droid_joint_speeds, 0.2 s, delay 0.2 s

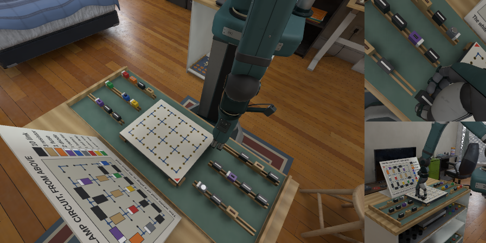R joints -11 41 119 19 23, 429 98 92, -59 12 -80, 78 -16 -60, 11, tips 17 47 121, 23 71 100, 5 74 105. Torso joints 716. Base. Camera 785 68 599, -53 -20 -83, -43 90 5

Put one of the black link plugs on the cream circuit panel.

[0.41, -0.05, 0.12, -0.07, -0.41, 1.00, 0.000, 0.000, 0.000, 0.000, 0.000, 0.000, 0.000, 0.000, 0.000, 0.000, 0.000, 0.000, 0.00]
